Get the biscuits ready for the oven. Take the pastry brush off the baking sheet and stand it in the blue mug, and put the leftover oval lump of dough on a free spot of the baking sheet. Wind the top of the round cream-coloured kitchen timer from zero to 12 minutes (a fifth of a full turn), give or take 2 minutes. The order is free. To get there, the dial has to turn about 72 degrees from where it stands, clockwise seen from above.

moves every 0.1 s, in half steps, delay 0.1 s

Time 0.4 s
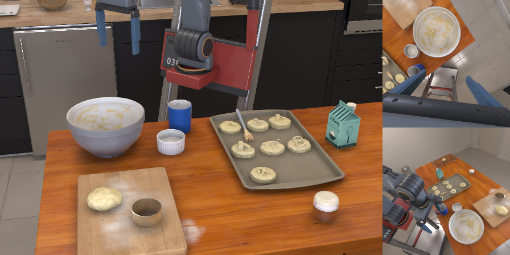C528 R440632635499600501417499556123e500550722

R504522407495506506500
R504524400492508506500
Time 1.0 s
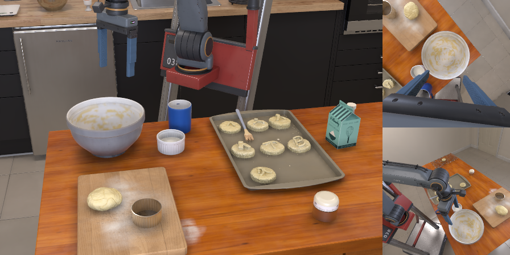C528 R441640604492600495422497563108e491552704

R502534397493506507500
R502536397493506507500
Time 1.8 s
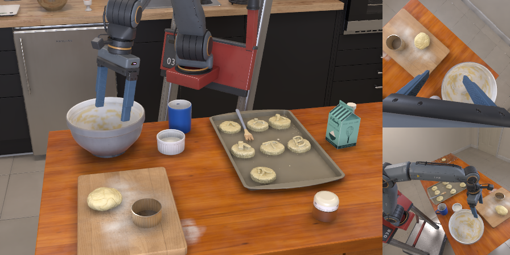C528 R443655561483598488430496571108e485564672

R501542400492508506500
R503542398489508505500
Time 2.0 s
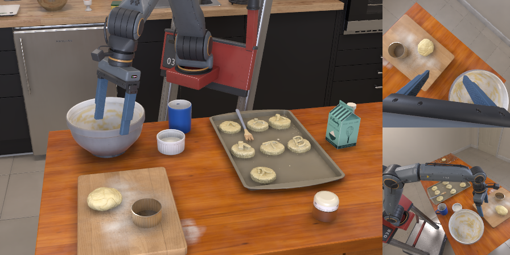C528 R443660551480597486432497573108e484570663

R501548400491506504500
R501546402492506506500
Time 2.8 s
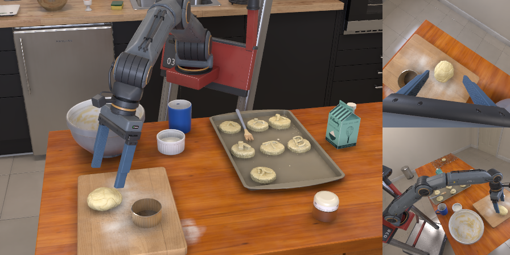C528 R445677516473594480439499579108e483600635

hold
hold
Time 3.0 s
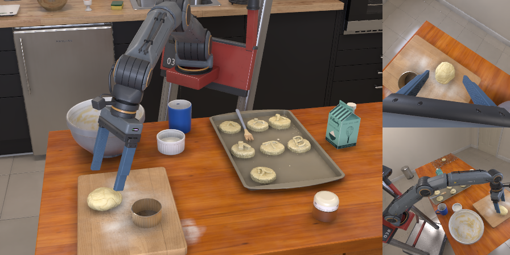C528 R445678515473594479439499579108e483602634

hold
hold
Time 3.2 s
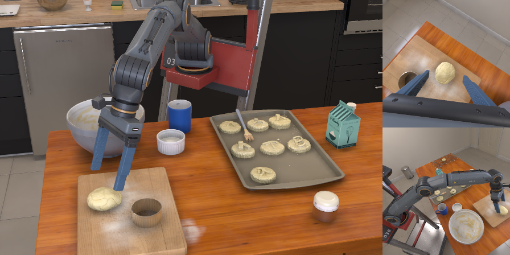C528 R445678515472594479439500579108e483601634

R499514498
R497528495
R493546490
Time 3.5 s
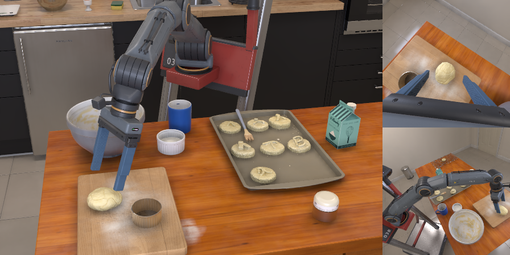C528 R445678515473594479439500579108e483602634

R491552487
R489552488
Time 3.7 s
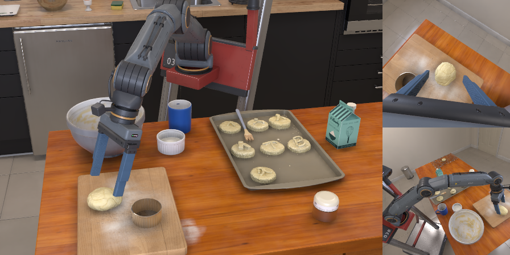C528 R444683514473594479439500579108e482604633

R492540491
R494528495
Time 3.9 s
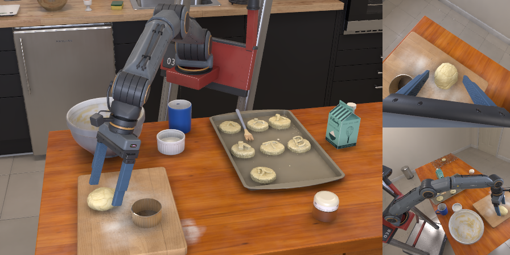C528 R443689513473594479439499579108e482607631

R495520496
hold
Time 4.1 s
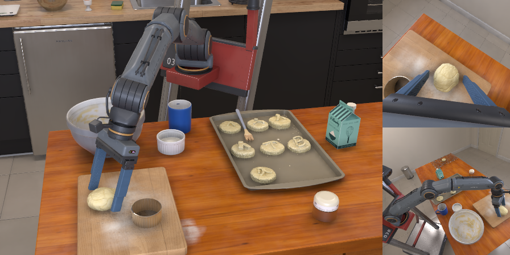C528 R442692512473594479439500579108e481609630

hold
R500498500
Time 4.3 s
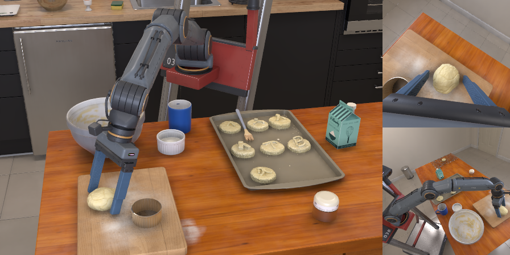C528 R442693512473594479439500579108e481610630

R500500500500500500460
R500500500500500500460
R500500500500500500460
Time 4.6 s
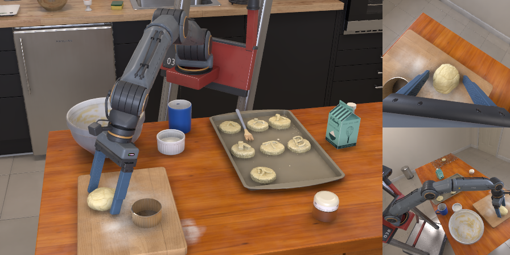C528 R442693512473594479439500579108e481610630

hold
hold
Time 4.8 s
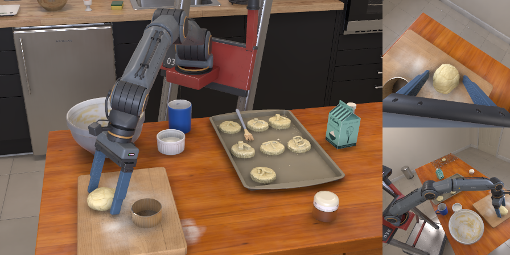C528 R442693512473594479439500579103e481610630

R500498500500500500460
R500498500500500500490
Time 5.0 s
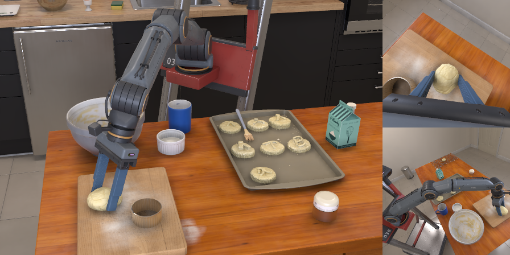C528 R442693512473594479439500579069e481610630

R500500500499500498490
R500500500499500498490
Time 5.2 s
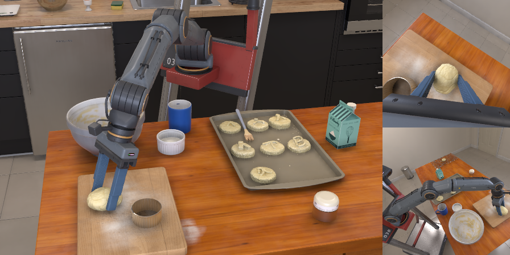C528 R442693512473594479439500579069e481610630

R500500500500500500490
R500500500500500500490
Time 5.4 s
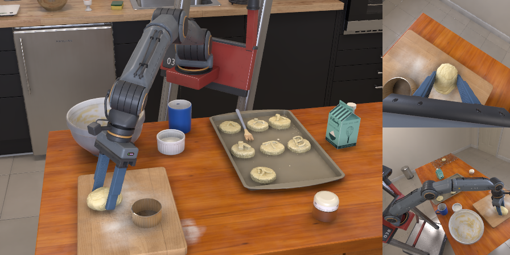C528 R442693512473594479439500579063e481610630

R500500500500500500490
R500500500500500500490
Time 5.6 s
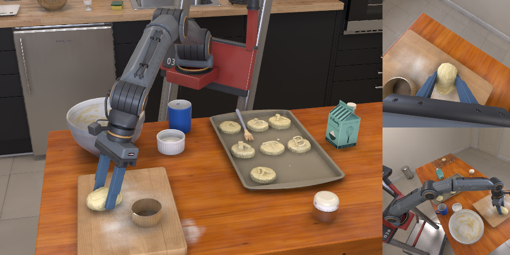C528 R442693512473594479439500579055e481610630

R500502500500500500490
R500502500500500500494
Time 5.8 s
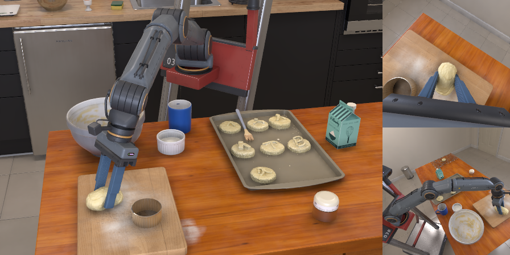C528 R442693512473594479439500579047e481610630

hold
hold
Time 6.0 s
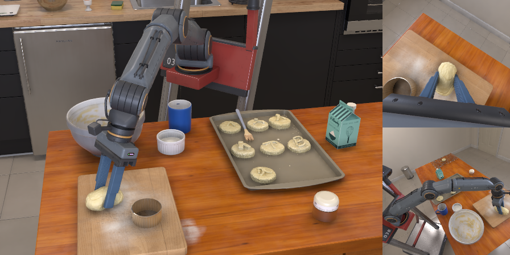C528 R442693512473594479439500579044e481610630

hold
R500496500
R500490500
R500482500
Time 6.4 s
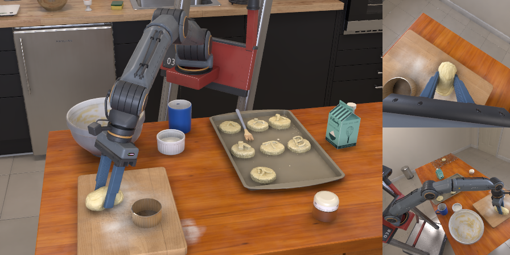C528 R442693512473594479439500579044e481610630

R500476500
R500474500
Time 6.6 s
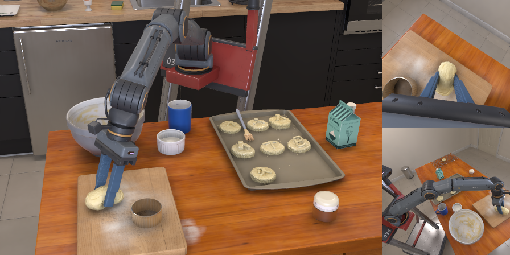C528 R442692512473594479439500579043e481610630

R500476500
R500476500
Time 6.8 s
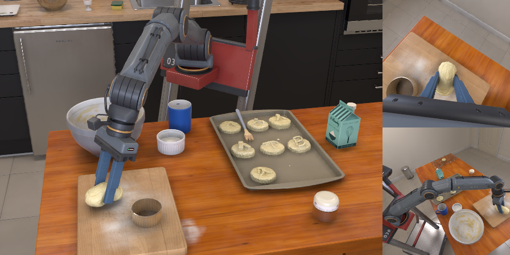C528 R442689512473594479439500579043e481609630

R500476500
R500480500
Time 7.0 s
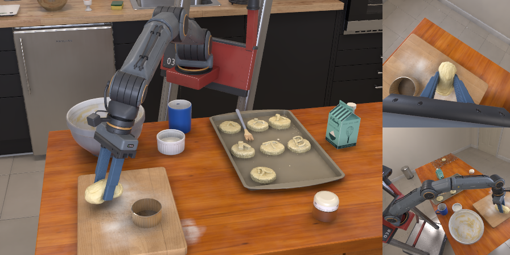C528 R442687512473594479439500579043e481609630

R500486500
R500492500
